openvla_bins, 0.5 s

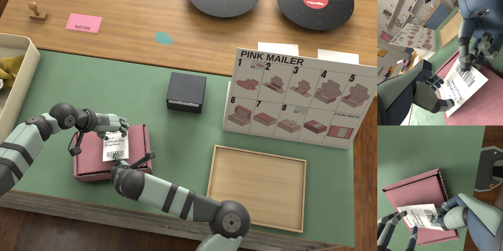R -213 98 1041, -48 -60 64, 7 70 71, 0, tips 13 32 104, 20 41 105, 6 41 105, -8 36 48. L -227 31 1073, 0 39 92, -96 25 -11, 39, tips 13 -13 104, 17 -65 105, 3 -65 105, -11 -66 102. Base. Camera 1100, 1 -38 -92

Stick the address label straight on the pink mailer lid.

128 126 129 128 128 128 0 128 128 128 128 128 128 128 128 128 128 128 128 129 133 139 128 128 128 125 128 128 128 128 128 128 128 128 128 128 128 128 128 128 128
